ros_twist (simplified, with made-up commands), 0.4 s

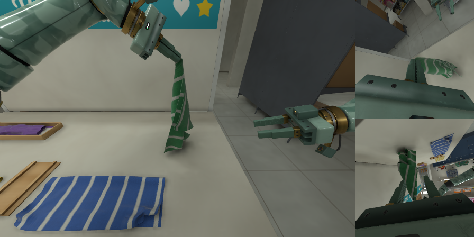R 528 -243 1001, 29 88 -37, -95 31 -1, 47. L 657 5 1179, 31 -75 -58, -57 34 -75, 2. Base. Head 0 32. Camera 243 0 1210, 85 0 -52, 0 -100 0

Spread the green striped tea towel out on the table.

right_twist: {linear: {x: 0.000, y: 0.000, z: 0.000}, angular: {x: 0.00, y: 0.00, z: 0.00}}
right_gripper: {position: 0.047}
left_twist: {linear: {x: -0.042, y: 0.000, z: 0.085}, angular: {x: -0.21, y: 0.50, z: 0.36}}
left_gripper: {position: 0.000}
cmd_vel: {linear: {x: 0.000, y: 0.000}, angular: {z: 0.000}}
head: {pan: 0.00, tilt: 0.00}
